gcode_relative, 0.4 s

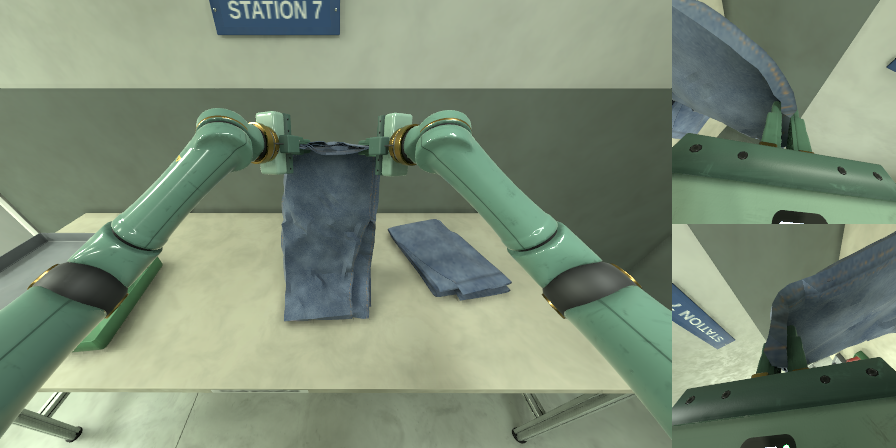R 655 -66 1278, 83 47 -30, -34 0 -94, 8. L 658 75 1280, 83 -47 -30, 34 0 94, 8. Base. Head 0 37. Camera 133 0 1452, 80 0 -60, 0 -100 0

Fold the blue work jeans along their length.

T1 G91 G1 X40.7 Y0.3 Z-38.0 A0.0 B0.0 C0.0 S4.9
T2 G91 G1 X37.5 Y0.4 Z-39.9 A0.0 B0.0 C0.0 S6.7
